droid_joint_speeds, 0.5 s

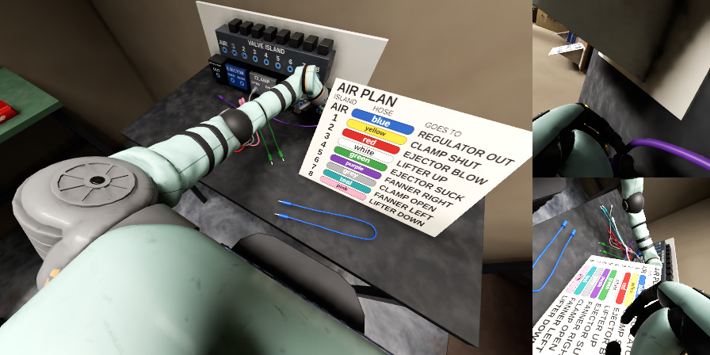R joints 17 143 -15 131 -12 35 78, 361 -271 292, 34 -9 -94, 25 97 0, 13, tips 14 22 90, 14 58 91, 5 36 62. L joints 64 20 -27 42 -126 74 69, 660 106 45, 40 -2 -91, 4 100 0, 0, tips 16 -30 90, 16 -45 91, 6 -38 53. Torso joints 280. Base. Head 30 56. Camera 95 35 541, 41 28 -87, 50 -87 -4

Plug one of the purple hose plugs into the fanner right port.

[0.02, 0.00, -0.02, 0.01, 0.00, 0.00, 0.00, 0.84, 0.000, 0.000, 0.000, 0.000, 0.000, 0.000, 0.000, 0.000, 0.000, -0.05, 0.03, -0.01, 0.12, -0.02, 0.01, 0.06, 1.00, 0.001, -0.003, -0.002, 0.001, 0.002, 0.000, 0.000, 0.000, 0.000, 0.000, 0.000, 0.000, 0.000, 0.00, 0.00]
